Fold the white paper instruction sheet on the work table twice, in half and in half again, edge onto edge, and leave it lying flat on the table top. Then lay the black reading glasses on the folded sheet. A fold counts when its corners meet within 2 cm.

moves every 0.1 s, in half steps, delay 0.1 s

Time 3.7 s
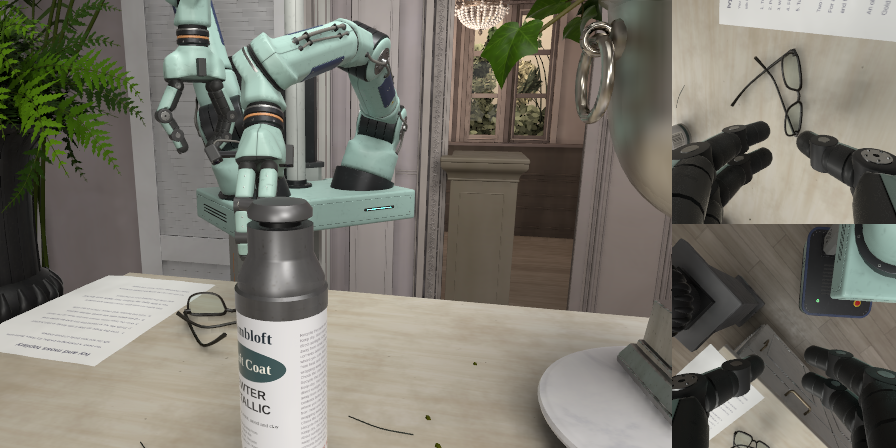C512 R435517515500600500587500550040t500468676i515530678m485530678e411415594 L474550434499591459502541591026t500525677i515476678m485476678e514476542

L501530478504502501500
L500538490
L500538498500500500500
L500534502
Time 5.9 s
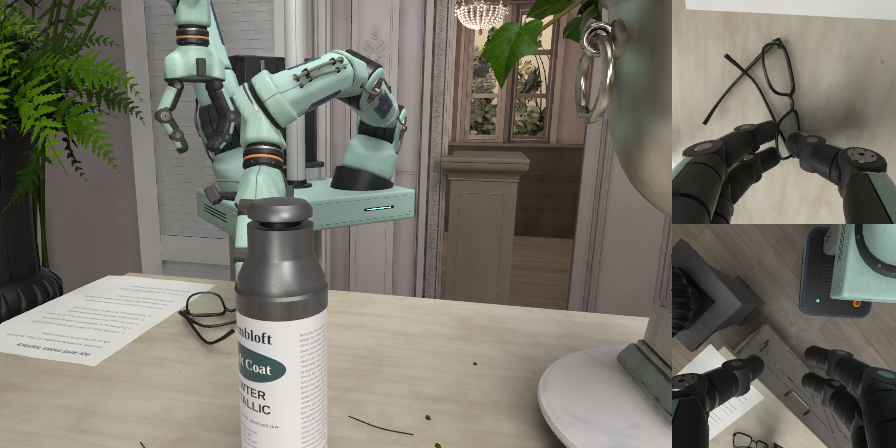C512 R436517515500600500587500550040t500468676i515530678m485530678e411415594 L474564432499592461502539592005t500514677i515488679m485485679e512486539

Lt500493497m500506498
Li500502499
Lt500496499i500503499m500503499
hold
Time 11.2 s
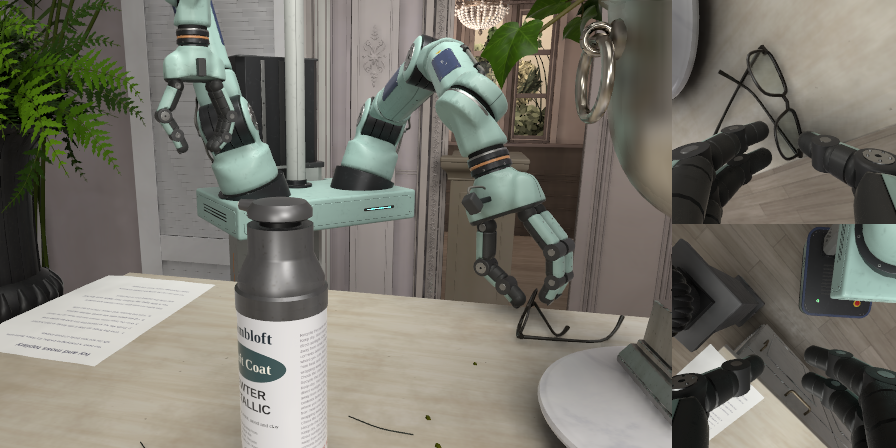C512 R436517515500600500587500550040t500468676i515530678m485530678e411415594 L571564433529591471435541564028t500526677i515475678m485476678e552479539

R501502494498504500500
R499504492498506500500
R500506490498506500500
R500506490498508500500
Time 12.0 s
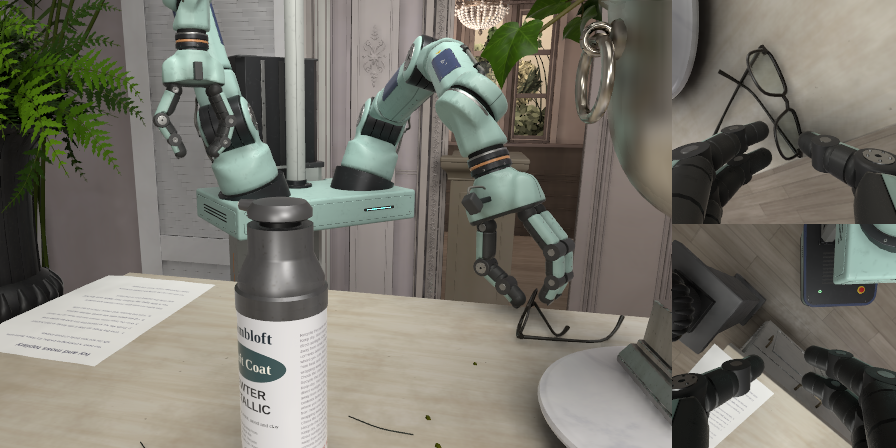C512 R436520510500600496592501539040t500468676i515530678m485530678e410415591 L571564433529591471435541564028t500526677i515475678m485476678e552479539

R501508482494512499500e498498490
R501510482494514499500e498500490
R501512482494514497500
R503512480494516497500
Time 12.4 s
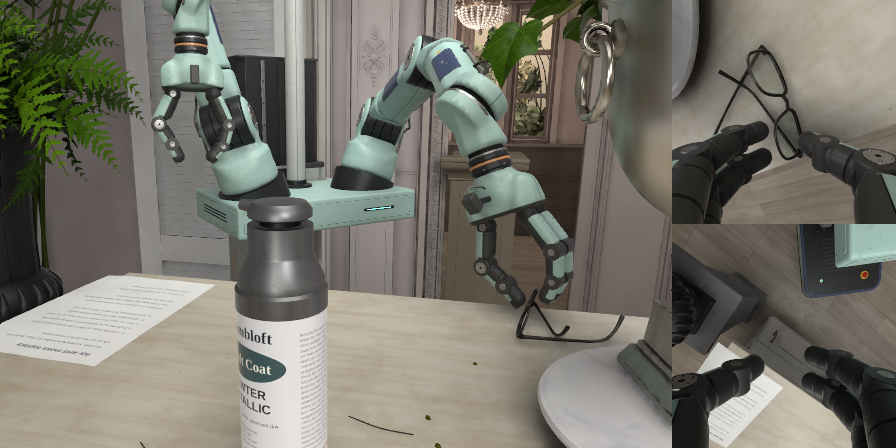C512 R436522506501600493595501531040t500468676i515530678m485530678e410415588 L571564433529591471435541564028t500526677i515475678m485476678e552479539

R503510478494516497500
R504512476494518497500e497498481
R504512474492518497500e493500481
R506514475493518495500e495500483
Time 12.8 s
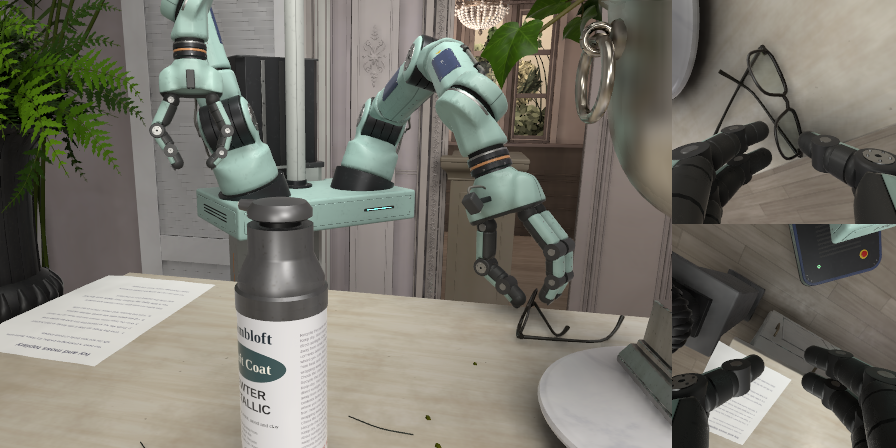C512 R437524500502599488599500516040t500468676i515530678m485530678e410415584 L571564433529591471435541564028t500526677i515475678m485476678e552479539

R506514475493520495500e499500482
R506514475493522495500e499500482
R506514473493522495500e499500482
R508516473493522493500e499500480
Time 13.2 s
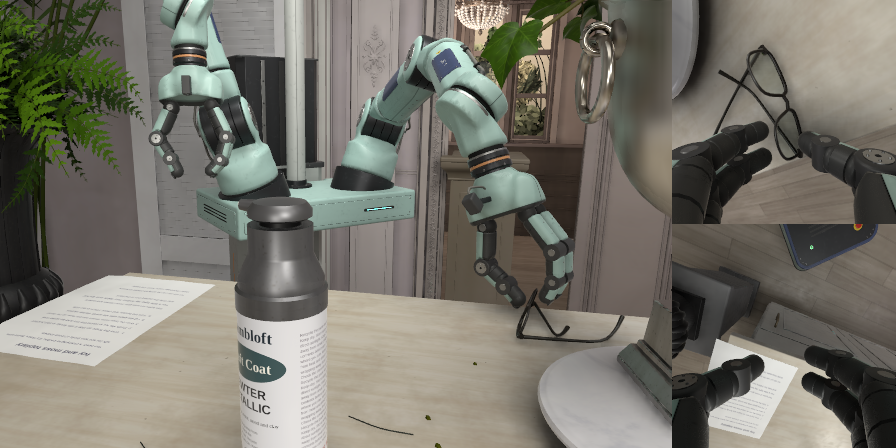C512 R438528494504598483600496500040t500468676i515530678m485530678e409415579 L571564433529591471435541564028t500526677i515475678m485476678e552479539

R509516471491522491500e497500479
R511516471491524491500e497500479
R511516471491524491500e499500478
R513516472492524489500e499500478
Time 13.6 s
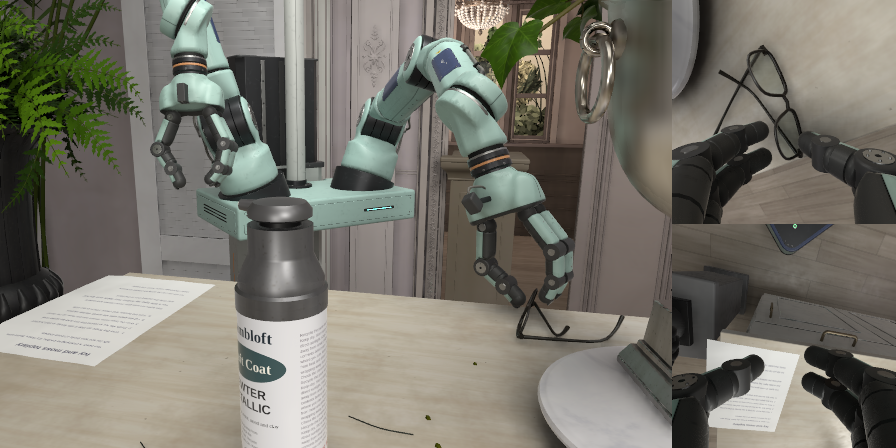C512 R440531489507597477598490485040t500468676i515530678m485530678e409415574 L571564433529591471435541564028t500526677i515475678m485476678e552479539

R513516472494524489500e500500476
R513516472494526487500e500502476
R515516470492526487500e500502476
R517516470492526485500e500502474
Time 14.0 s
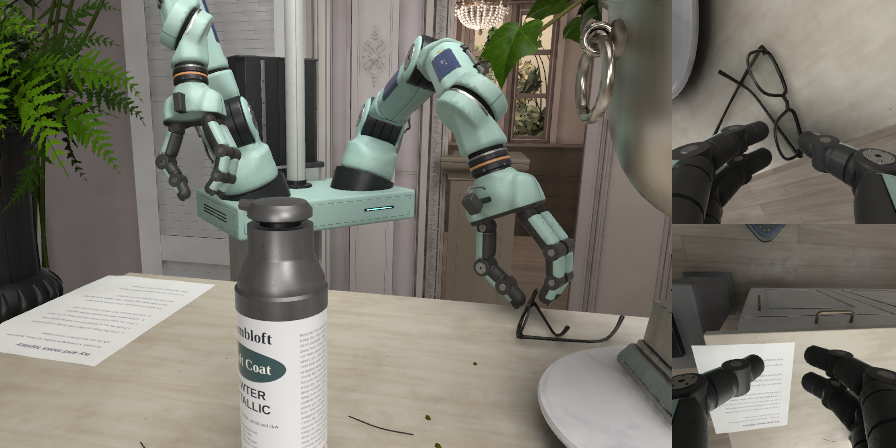C512 R443535482510595471592480468040t500468676i515530678m485530678e409415568 L571564433529591471435541564028t500526677i515475678m485476678e552479539

R518516473495526483500e500502474
R518516473495528483500e500504474
R518516473495528483500
R520516473495526481500
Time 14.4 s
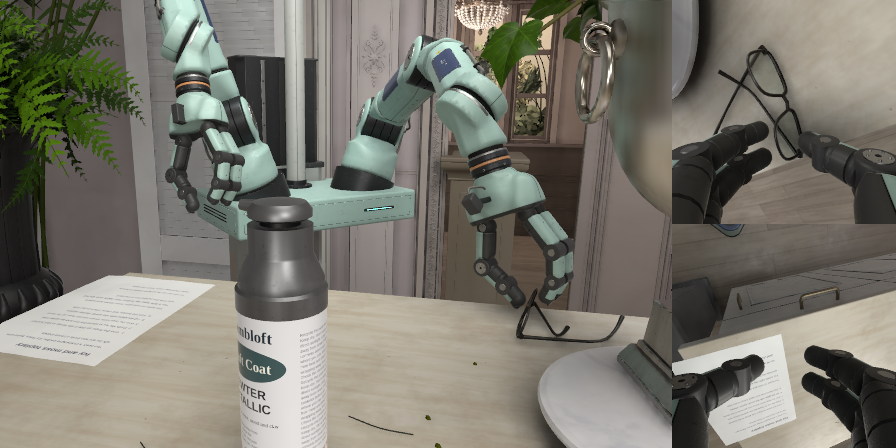C512 R448538476515592465581468451040t500468676i515530678m485530678e409416562 L571564433529591471435541564028t500526677i515475678m485476678e552479539

R520514475495526479500
R522514475497528479500
R524516477497528477500
R524516477498526475500
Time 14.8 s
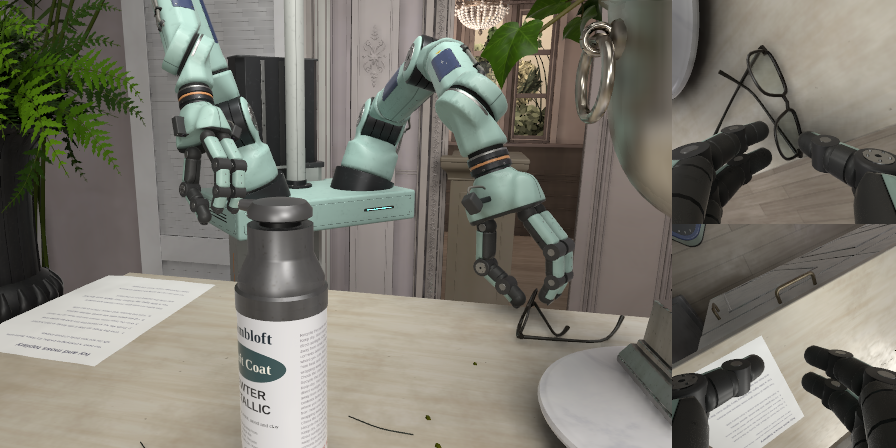C512 R453541470522589459563455437040t500468676i515530678m485530678e410417555 L571564433529591471435541564028t500526677i515475678m485476678e552479539

R523514479498526475500
R525512480500526476500
R529514482502526474500
R527512482502526474500
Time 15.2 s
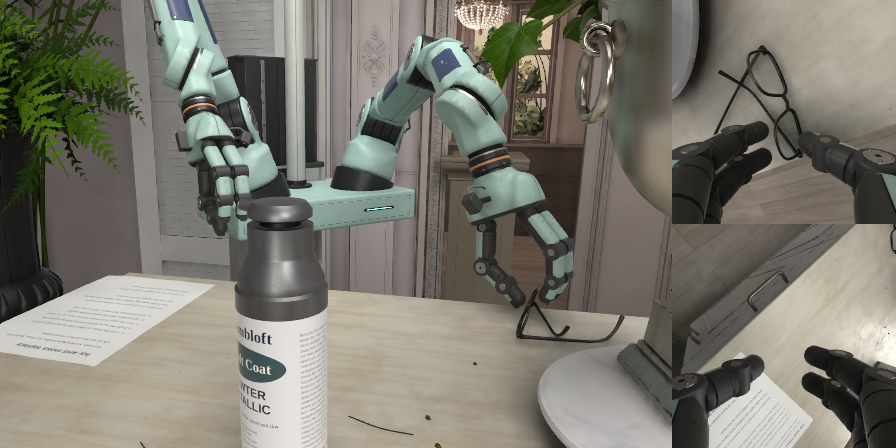C512 R458544466529584455540446426040t500468676i515530678m485530678e410418549 L571564433529591471435541564028t500526677i515475678m485476678e552479539

R527512484502526474500
R529512484502526472500e507508469
R530512487505524470500e509508467
R532510489505524468500
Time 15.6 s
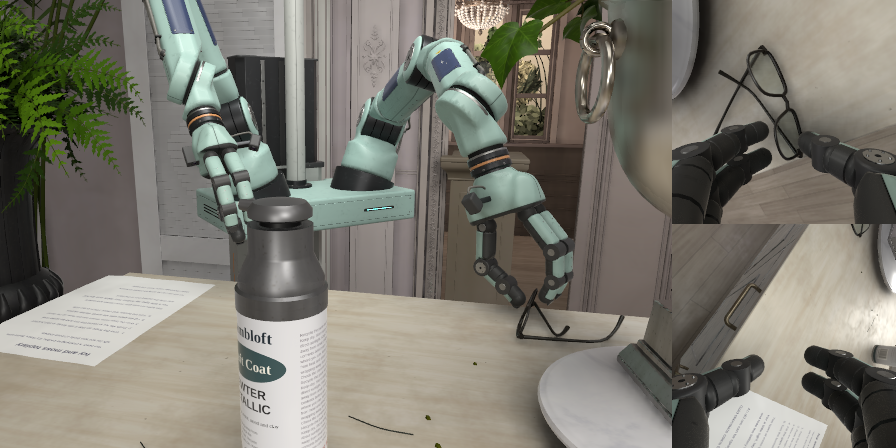C512 R465547462538578451512443419040t500468676i515530678m485530678e412420542 L571563433529591471435541564028t500526677i515475678m485476678e552479539

R530510489507524469500
R528510490507524469500
R528508492509522469500e509512471
R529508496509520469500e511510471
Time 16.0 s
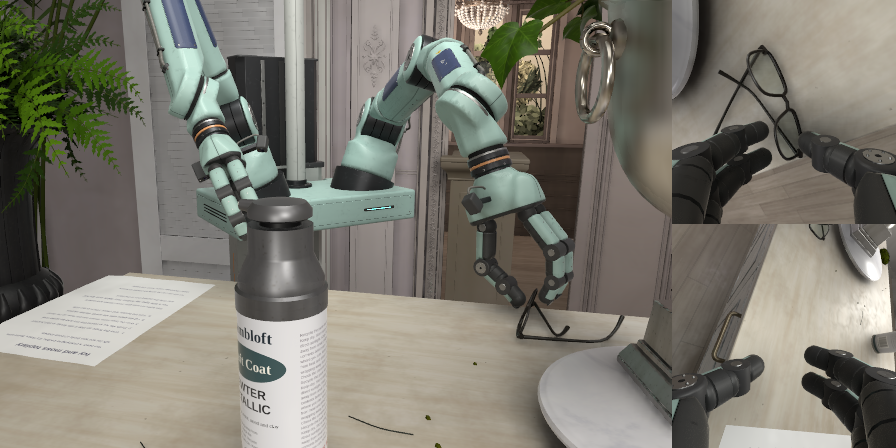C512 R471549460546572448485449415040t500468676i515530678m485530678e413423536 L571564433529591471435541564028t500526677i515475678m485476678e552479539

R531506497509520469500e509512471
R527508496511520469500e507514471
R527506496513518470500e506514473
R529504498513518470500e509514471
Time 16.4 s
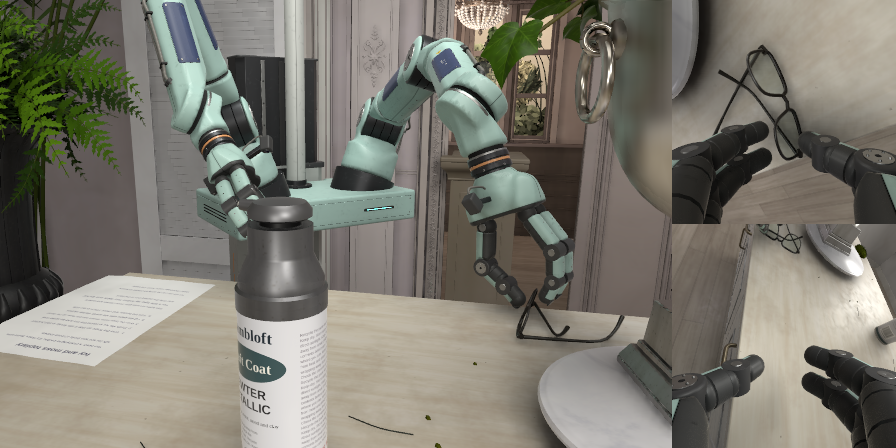C512 R478550459554565447463462415040t500468676i515530678m485530678e415425530 L571564433529591471435541564028t500526677i515475678m485476678e552479539

R528502500513516470500e509514471
R526504504513516470500e509514471
R526502504513514470500e508516473
R526502504515514470500e508516473
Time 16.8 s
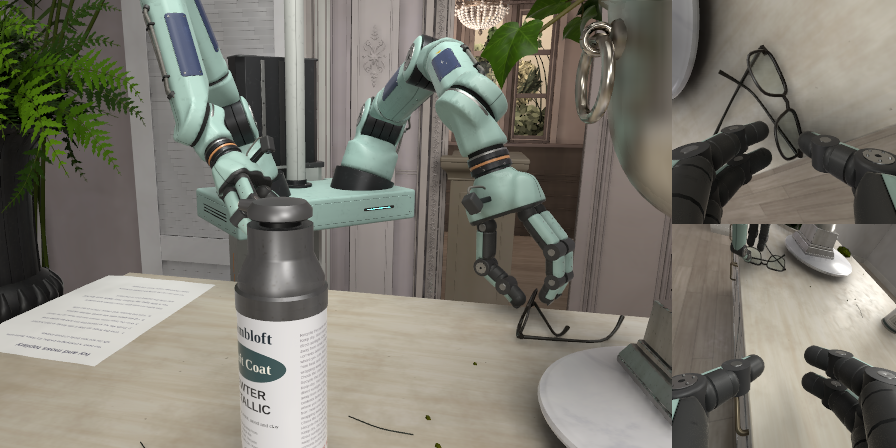C512 R484550460562558447446481418040t500468676i515530678m485530678e417428524 L571564433529591471435541564028t500526677i515475678m485476678e552479539

R526500504515512470500e508516475
R525500506515512470500e508516475
R523500508517510470500e510516475
R523500510517510472500e510514477
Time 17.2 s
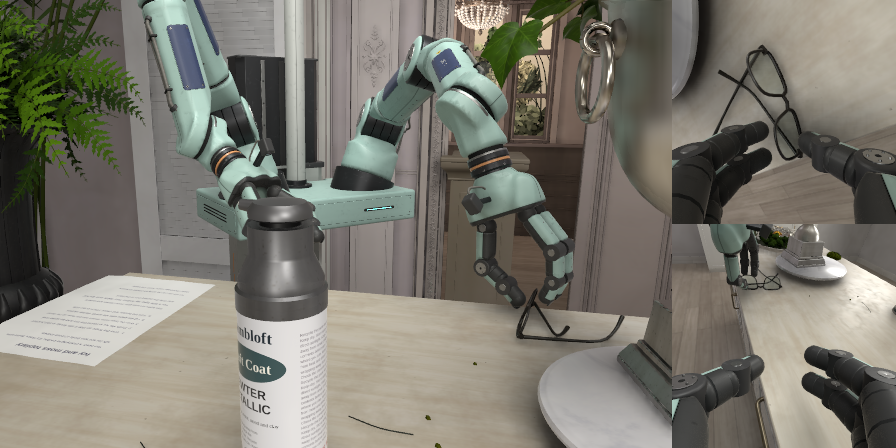C512 R489550461568551448438501421040t500468676i515530678m485530678e419431519 L571564433529591471435541564028t500526677i515475678m485476678e552479539

R521500509516510474500e508516477
R520500511516508474500e508516477
R521498509516506474500e509516479
R521496509516506474500e511516480
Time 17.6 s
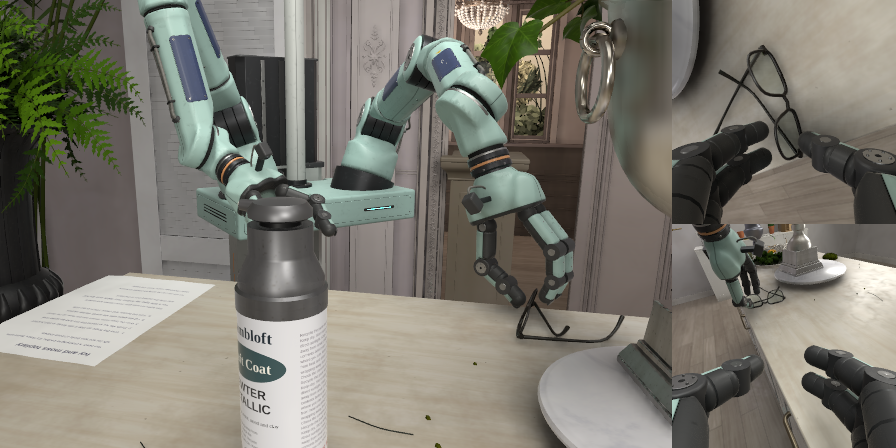C512 R494550463575543449436525427040t500468676i515530678m485530678e420434514 L571564433529591472435541564028t500526677i515475678m485476678e552479539

R521494509514506474500e511516480
R520492511514504476500e511516480
R520494511514504476500e511516480
R519494511514502478500e511516480
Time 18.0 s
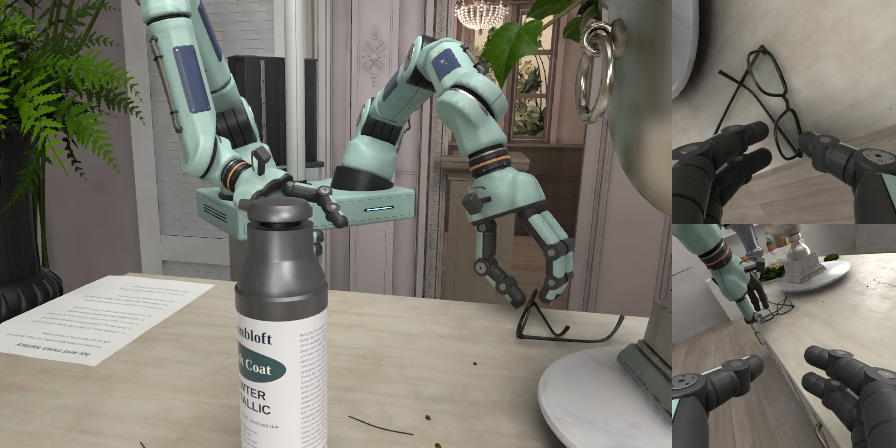C512 R498548465579536451439542433040t500468676i515530678m485530678e423437510 L571563433529591471435541564028t500526677i515475678m485476678e552479539

R517494511514502478500e509516481
R515492510513502480500e509514483
R514494512513502480500e511514483
R514494512513500482500e510512485
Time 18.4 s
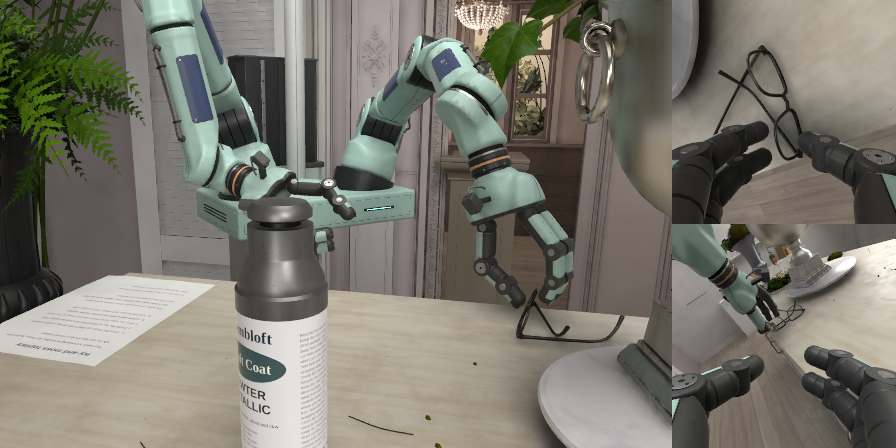C512 R501547467583528453446558439040t500468676i515530678m485530678e425440507 L571564433529591471435541564028t500526677i515475678m485476678e552479539

R514494512513500484500e510512487
R512494512511500483500e508512487
R510494512510500485500e508512487
R509496509510498485500e508510487
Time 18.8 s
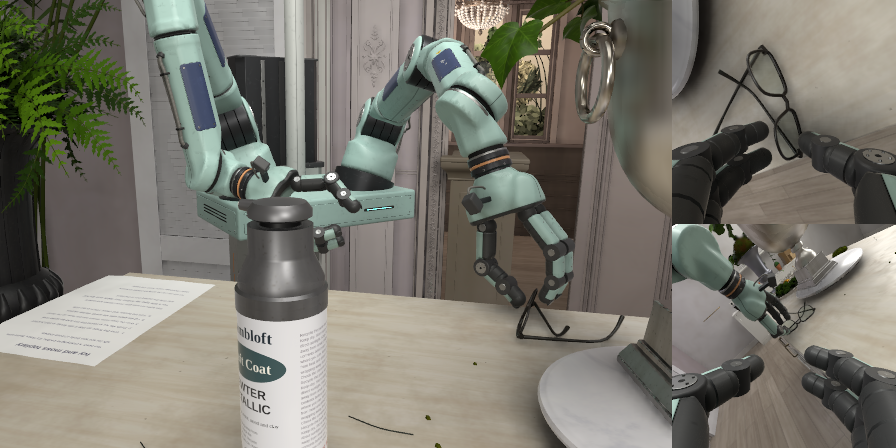C512 R504545470586523455453569445040t500468676i515530678m485530678e427442504 L571564433529591472435541564028t500526677i515475678m485476678e552479539

R509494509510498487500e508510489
R507496509508500489500e506510491
R507496509508500489500e505508493
R507496509508498489500e505508493
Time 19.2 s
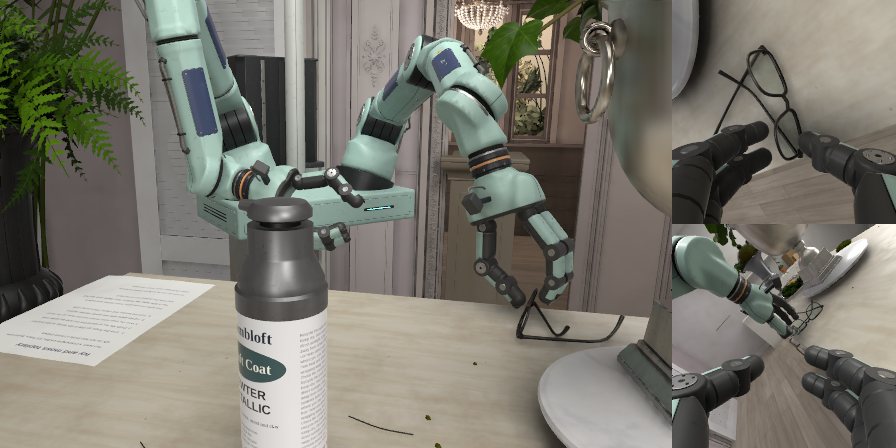C512 R506544472589518457461577450040t500468676i515530678m485530678e428444503 L571564433529591472435541564028t500526677i515475678m485476678e552479539

R505496507507498491500e505506493
R503496505505500493500
R503498505505500495500
R503498505505500497500
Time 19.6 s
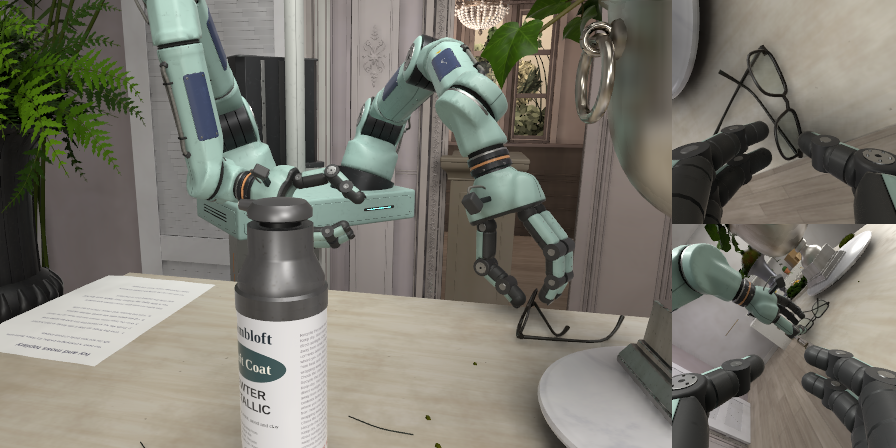C512 R506543473590515458464581453040t500468676i515530678m485530678e429445501 L571564433529591471435541564028t500526677i515475678m485476678e552479539

R503498505503498496500e507502497
Re509504497
R502500502500500498500
hold
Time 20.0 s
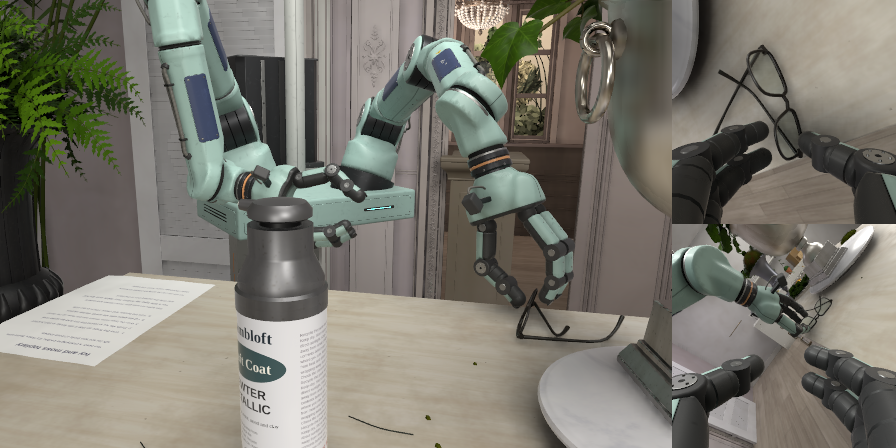C512 R507543474590514459466582454040t500468676i515530678m485530678e430446501 L571564433529591472435541564028t500526677i515475678m485476678e552479539

hold
hold
L500480500
L498460500
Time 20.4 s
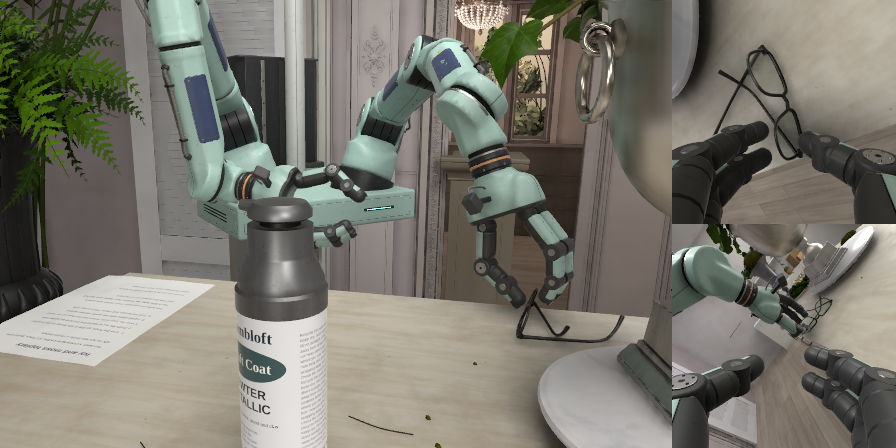C512 R507543474590514459466582454040t500468676i515530678m485530678e430446501 L571562433529591472435541564028t500526677i515475678m485476678e552478540

L496442501
L490438502498498502500
L482422501493494503500e497458518
L469414503487492504500t500501500i500499500m500498501e498442526
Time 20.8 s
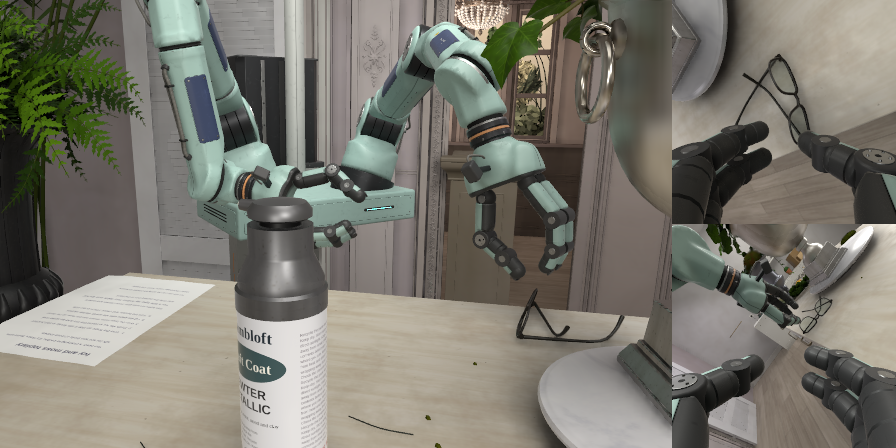C512 R507543474590514459466582454040t500468676i515530678m485530678e430446501 L569549433529591470433542562028t500526677i515475678m485476678e551471542

L451414504478486509500t500505500i500496500m500495501
L434420506472482514500t500508500i500492500m500492500
L420430506467480519500t500511500i500490500m500490500
L412440504464480525500t500511500i500489500m500489500
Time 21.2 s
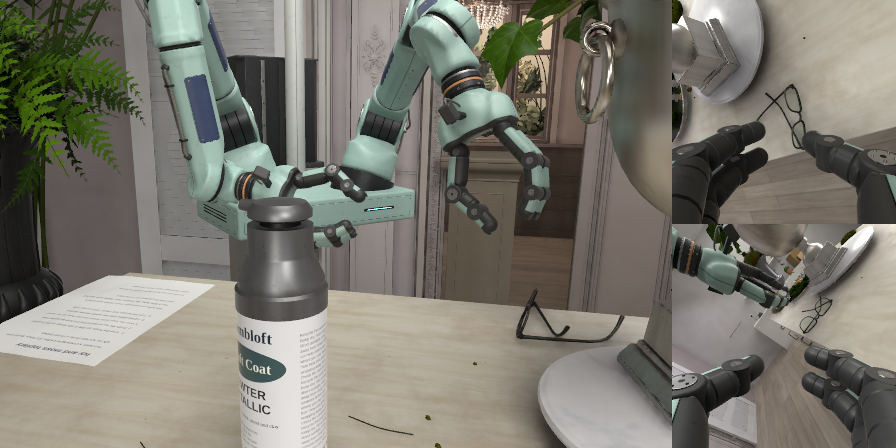C512 R507543474590514459466582454040t500468676i515530678m485530678e430446501 L556531434525586455423546544043t500534677i515468678m485469678e549454551

L408448504463480531500t500511500i500488500m500488500
L406450504466482535500t500511500i500488500m500488500
L404450503469484542500t500511500i500488500m500488500
L404452503471486546500t500512500i500488500m500488500
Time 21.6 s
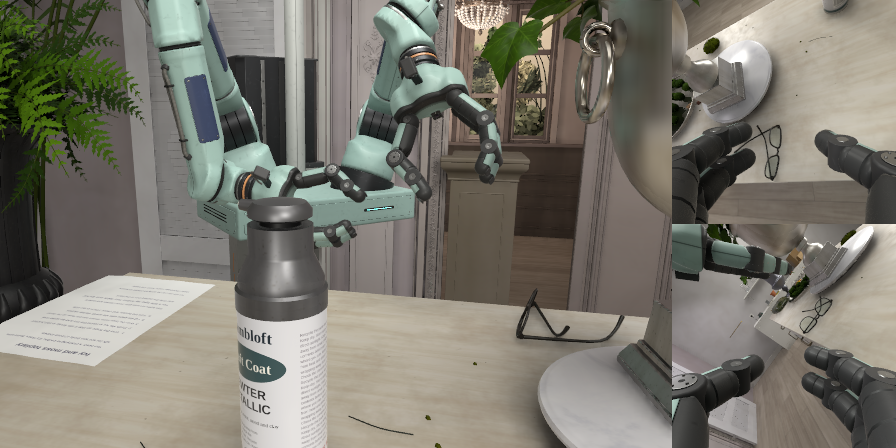C512 R507543474590514459466582454040t500468676i515530678m485530678e430446501 L535520434513577437408533522070t500547677i515454679m485454678e545442561

L407452502474488551500t500512500i500489500m500488500
L407454502477490555500t500511500i500489500m500488500
L407456502483494558500t500511500i500489500m500488500
L405462501488496561500t500511499i500488499m500489499
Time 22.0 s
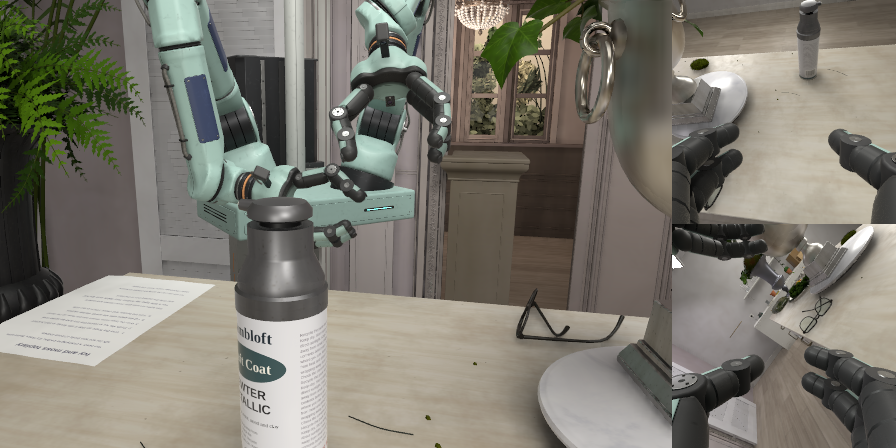C512 R507543474590514459466582454040t500468676i515530678m485530678e430446501 L514510434490566425401498511099t500561677i515440679m485440679e544436567

L403472499494498564500t500511499i500488499m500489499
L399482496498500566500t500512500i500488500m500489500
L399488496504502567500t500510500i500489500m500488500
L401492497510504566500t500510500i500489500m500489500
